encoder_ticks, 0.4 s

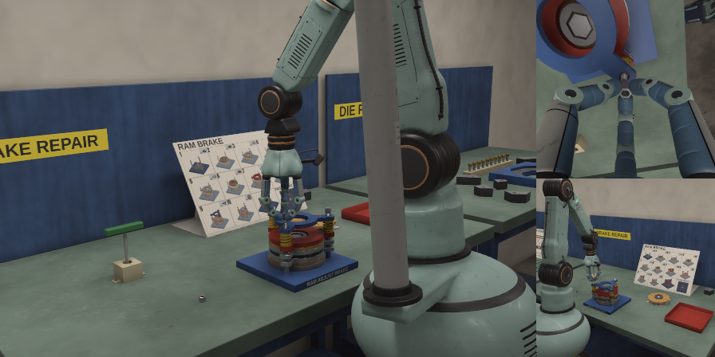R joints -5 1 138 -1 35 -118, 292 27 159, -1 0 -100, -56 83 1, 8, tips 0 -13 145, 11 6 146, -9 5 146. Torso joints 307. Base. Camera -452 895 491, 66 -72 -21, -74 -67 -3
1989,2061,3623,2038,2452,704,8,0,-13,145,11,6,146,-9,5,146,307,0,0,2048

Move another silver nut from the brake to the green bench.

1828,2140,3582,2012,2417,887,0,0,-5,142,2,-1,140,1,0,140,307,0,0,2048
